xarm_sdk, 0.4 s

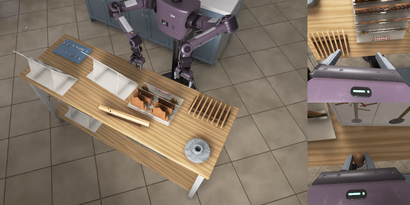R 420 -76 945, 0 0 -100, 17 -99 0, 35. L 434 361 1130, 0 0 -100, 0 -100 0, 110. Base. Camera 1288 852 2375, -40 -36 -84, -64 76 -2
right.set_servo_cartesian([420.4, -76.0, 944.9, -179.9, 0.0, 9.8])
right.set_gripper_position(273)
left.set_servo_cartesian([433.7, 360.7, 1130.5, 179.9, 0.1, 0.0])
left.set_gripper_position(850)
base.move(0.0, 0.0, 0.0)

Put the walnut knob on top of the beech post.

right.set_servo_cartesian([405.4, -117.8, 1021.5, -179.9, -0.2, 13.4])
right.set_gripper_position(184)
left.set_servo_cartesian([433.6, 360.5, 1130.6, 179.8, 0.1, 0.0])
base.move(-0.1, 0.1, 0.0)
